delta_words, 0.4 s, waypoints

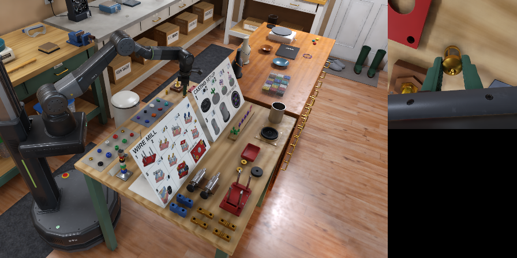R -4 1022 1476, 0 100 0, -1 0 -100, 27. Base. Camera 1064, 3 67 74, 100 -5 0

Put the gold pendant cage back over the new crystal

R left 2 up 59 away 2 close 25 B500500500
